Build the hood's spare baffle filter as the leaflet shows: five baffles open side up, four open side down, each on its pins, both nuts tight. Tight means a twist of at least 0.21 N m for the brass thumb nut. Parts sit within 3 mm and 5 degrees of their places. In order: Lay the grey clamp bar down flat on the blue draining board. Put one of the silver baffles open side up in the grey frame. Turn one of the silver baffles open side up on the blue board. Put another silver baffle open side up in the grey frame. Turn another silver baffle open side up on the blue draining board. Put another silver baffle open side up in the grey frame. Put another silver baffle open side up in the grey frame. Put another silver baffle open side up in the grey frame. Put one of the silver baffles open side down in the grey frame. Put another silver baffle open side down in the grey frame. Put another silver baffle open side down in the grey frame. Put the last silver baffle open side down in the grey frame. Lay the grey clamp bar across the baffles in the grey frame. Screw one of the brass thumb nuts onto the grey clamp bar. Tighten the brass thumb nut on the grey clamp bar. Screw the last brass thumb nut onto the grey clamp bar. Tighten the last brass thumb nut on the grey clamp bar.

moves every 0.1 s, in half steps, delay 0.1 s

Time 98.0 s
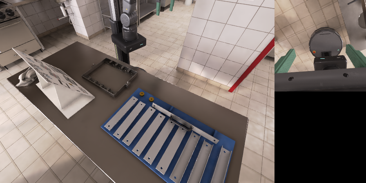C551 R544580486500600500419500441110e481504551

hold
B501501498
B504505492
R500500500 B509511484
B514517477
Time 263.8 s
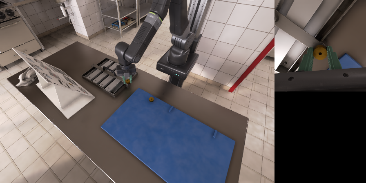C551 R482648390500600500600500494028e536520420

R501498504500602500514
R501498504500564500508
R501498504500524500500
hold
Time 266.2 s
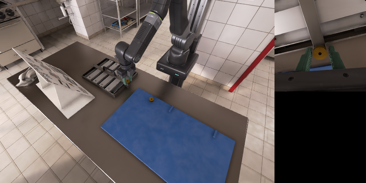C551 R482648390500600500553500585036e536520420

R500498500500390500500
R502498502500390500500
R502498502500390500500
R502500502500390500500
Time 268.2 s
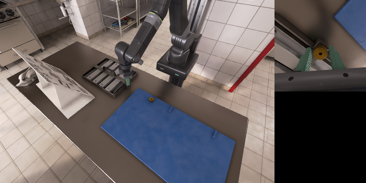C551 R482648390500600500538500408036e536520420

R502498502500476500500
hold
R500498500498502500464
hold
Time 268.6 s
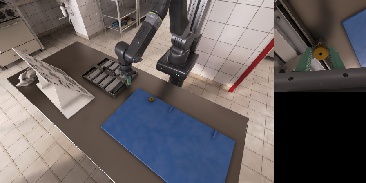C551 R482648390500600500547500412036e536520420

R502498502500500500500
hold
hold
hold
R502500502500546500500
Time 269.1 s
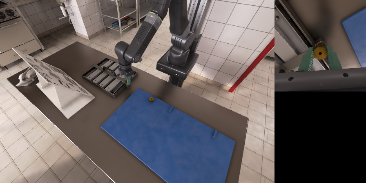C551 R482648390500600500547499412028e536520420

R502500502500592500500
R502500502500610500500
R502500502500610500500
R502500502500610500500
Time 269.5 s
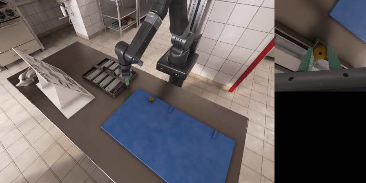C551 R482648390500600499485499401028e536520420

R502500502500610500500
R502500502500610500500
R502500502500610500500
R502500502500610500500
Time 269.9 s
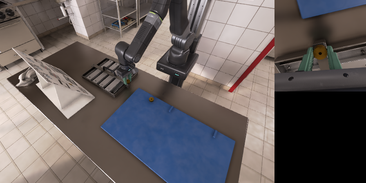C551 R482648390500600500418500443028e536520420

R502498502500610500500
R502498502500610498500
R502498502500610498500
R502498502500610500500
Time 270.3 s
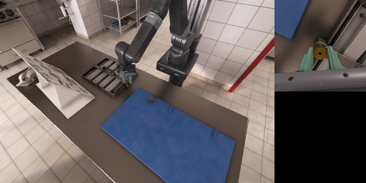C551 R482648390500600500402500522028e536520420

R502498502500610500500
R502498502500612500500
R502498502500612500500
R502498502500610500500
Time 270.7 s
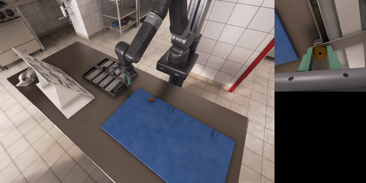C551 R482648390500600500450500587028e536520420

R502498502500610500500
R502498502500610500500
R502498502500610500500
R502498502500610500500
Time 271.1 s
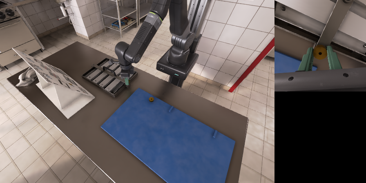C551 R482648390500600500529500596028e536520420

R502498502500610500500
R502498502500610500500
R502498502500610500500
R502498502500610500500
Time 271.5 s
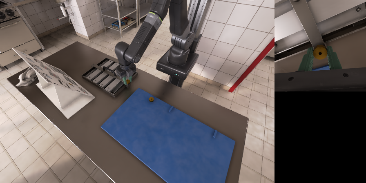C551 R482648390500600500590500544028e536520420

R503498503500610500500
R503498503500610500500
R503498503500604500514
R503498503500566500508
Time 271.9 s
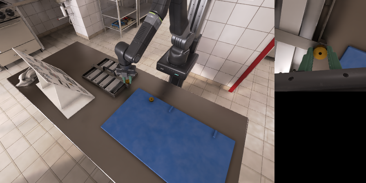C551 R482648390500600500594500465028e536520420

hold
hold
hold
R500498500500500500500
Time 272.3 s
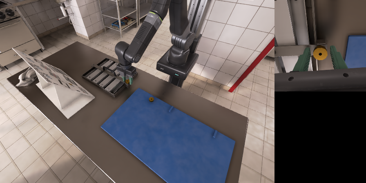C551 R482648391500600500585500447036e536520420

hold
hold
hold
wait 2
R502498502500454500500
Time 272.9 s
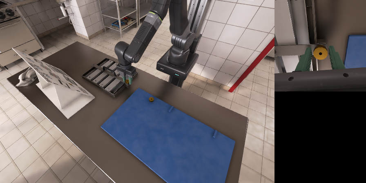C551 R482648390501600500585500447036e536520420

R502500500500408500500
R502500500500392500500
R502498502498390500500
R502498502498390500500
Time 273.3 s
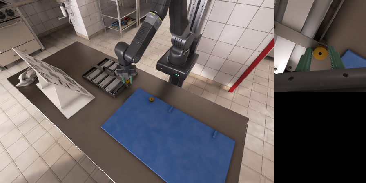C551 R482648390501600500598500518036e536520420

R502498502500390500500
R502500502500390500500
R502498502500390500500
R502498502500390500500
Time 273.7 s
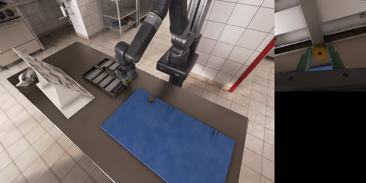C551 R482648390500600500554500584036e536520420

R502498500500390500500
R500498500500390500500
R500498502500390500500
R500500502500390500500
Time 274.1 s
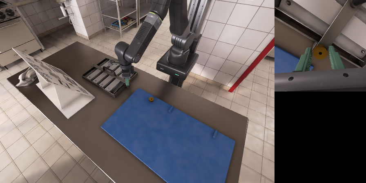C551 R482648390500600500475500597036e536520420

R502500502500390500500
R502498502500390500500
R502498502500390500500
R502498502498390500500
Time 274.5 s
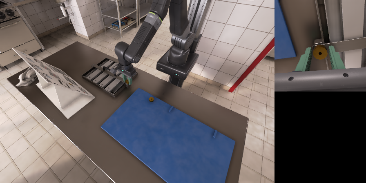C551 R482648390500600500412500547036e536520420

R502498500498390500500
R502498502500390500500
R502498502500390500500
R502498502500390500500
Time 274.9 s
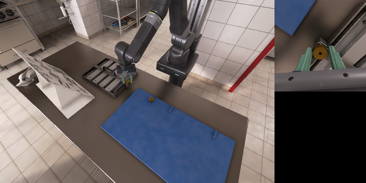C551 R482648390500600500405500467036e536520420

R500498502500390502500
R500498502500390502500
R502500502500390500500
R502500502500390500500
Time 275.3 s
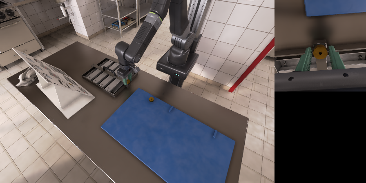C551 R482648390500600500460500409036e536520420

R502498502500390500500
R502498500500390500500
R500498500498398500500
R500498502498436500500
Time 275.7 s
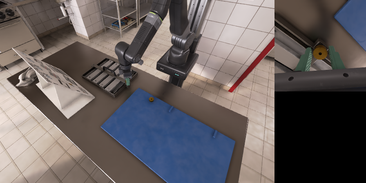C551 R482648390500600500538500407036e536520420

R502498502500476500500
hold
R502498502500500500464
hold
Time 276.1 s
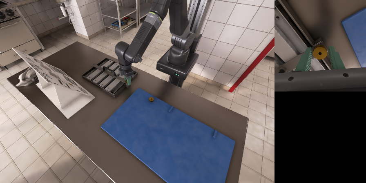C551 R482648390500600500547500412036e536520420

hold
hold
hold
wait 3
R502500500500546500500
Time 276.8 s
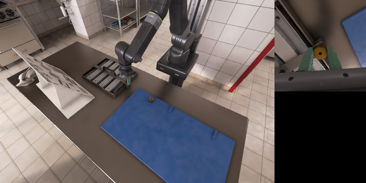C551 R482648390500600500547500412028e536520420

R502500500500592500500
R502500502500608500500
R502500502500610500500
R500500502500610500500
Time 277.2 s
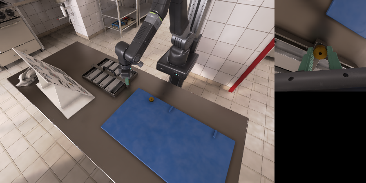C551 R482648390500600500475500403028e536520420

R500500502500610500500
R500500502500610500500
R500500502500610500500
R500500502500610500500
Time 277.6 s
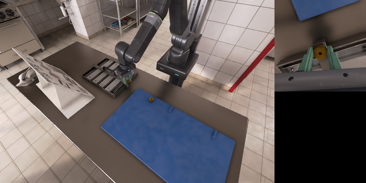C551 R482648390500600500412500452028e536520420

R502498502500610500500
R502498502500610500500
R502498502500610500500
R502498502500610500500
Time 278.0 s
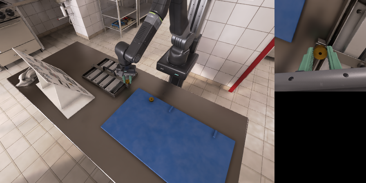C551 R482648390500600500405500531028e536520420

R502498502500610500500
R503498503500610500500
R503498503500610500500
R503498503500612500500
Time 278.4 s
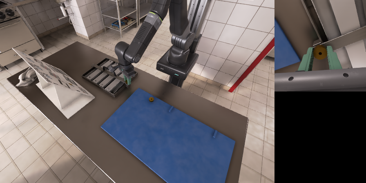C551 R482648390500600500458500591028e536520420

R503498503500612500500
R502498502500610500500
R502498502500610500500
R502498502500610500500
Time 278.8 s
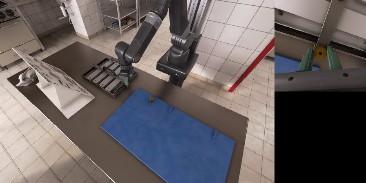C551 R482648390500600500539500592028e536520420

R502498502500610500500
R502498502500610500500
R502498502500610500500
R502498502500610500500
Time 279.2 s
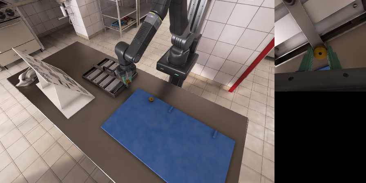C551 R482648390500600500594500535028e536520420

R502496502500610500500
R502498502500610500500
R502498502500602500515
R502498502500564500508
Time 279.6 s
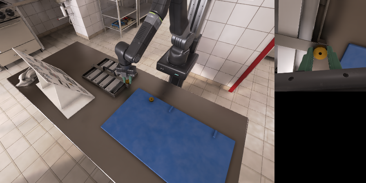C551 R482648390500600500590500457028e536520420

R502498502500524500500
hold
hold
hold
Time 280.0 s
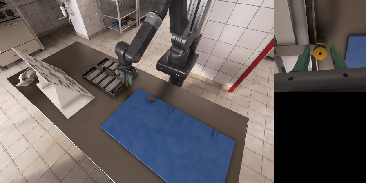C551 R482648390500600500585500447036e536520420

hold
hold
R502498502500456500500
R502498502500410500500
R502498500500392500500
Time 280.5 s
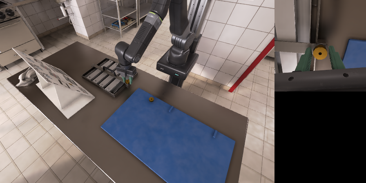C551 R482648390500600500597500477036e536520420

R502498500500392500500
R500498502500392500500
R500500502498392500500
R502500502498394500500
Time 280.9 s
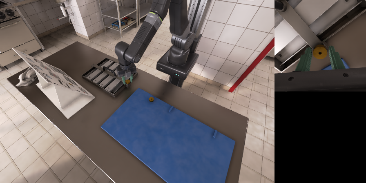C551 R482648390500600500584500555036e536520420

R502498502500394500500
R502498502500392500500
R500498502500392500500
R500498502500392500500
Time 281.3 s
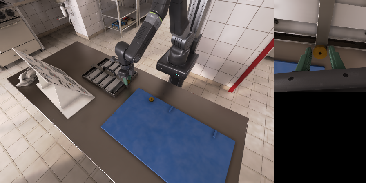C551 R482648390500600500519500598036e536520420

R500498502500392500500
R502500502500392500500
R502500502500392500500
R502498502500392500500
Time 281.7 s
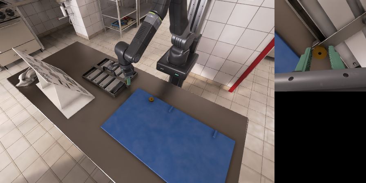C551 R482648390500600500442500582036e536520420

R502498502500392500500
R502498502500392500500
R502498500500392500500
R500498500498392500500
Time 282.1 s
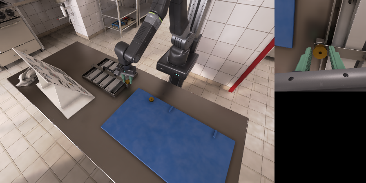C551 R482648390501600500401500515036e536520420

R502498502498392500500
R502498502500394502500
R502498502500394502500
R502500502500392500500
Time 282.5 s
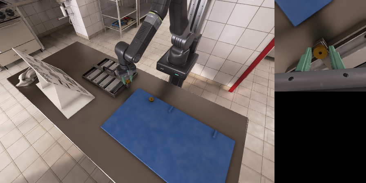C551 R482648390500600500421500439036e536520420

R502500502500392500500
R502498502500392500500
R502498502500400500500
R500498502498436500500
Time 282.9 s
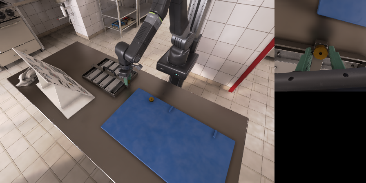C551 R482648390500600500487500401036e536520420

hold
hold
R502498500500500500464
hold
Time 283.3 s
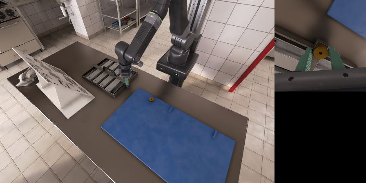C551 R482648390500600500497500400036e536520420

hold
hold
hold
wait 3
R502500502500546500500
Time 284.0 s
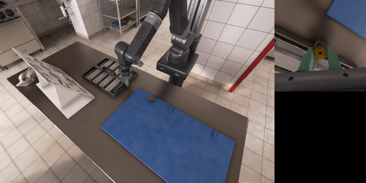C551 R482648390500600500498500400028e536520420

R502500502500592500500
R502498502500610500500
R502498502500610500500
R502498502500612500500
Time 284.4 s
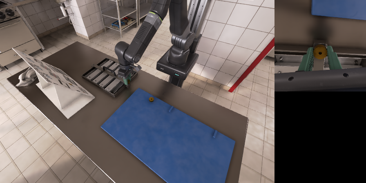C551 R482648390500600500438500421028e536520420

R502500502500612500500
R502500502500610500500
R502500502500610500500
R502500502500612500500
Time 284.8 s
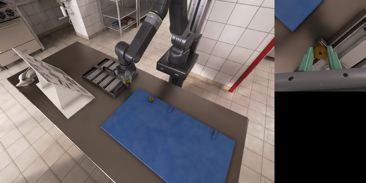C551 R482648390500600500400500492028e536520420

R502500502500612500500
R502498502500610500500
R503498503500610500500
R503498503500610498500
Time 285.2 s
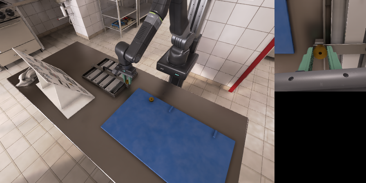C551 R482648390500600500427500568028e536520420

R503498503500612498500
R503498503500612500500
R503498503500610500500
R503498503500610500500
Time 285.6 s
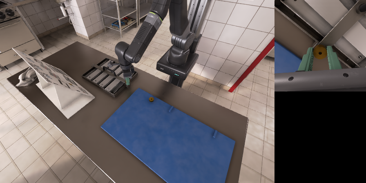C551 R482648390500600500501500600028e536520420

R503498503500612500500
R502498502500612500500
R502498502500612500500
R502498502500614500500
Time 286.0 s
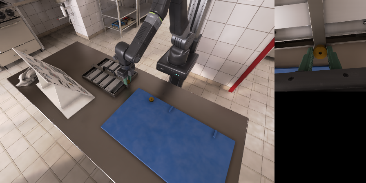C551 R482648390500600500573500568029e536520420

R502498502500608500500
R503498503500568500500
R502498502500526500500
hold
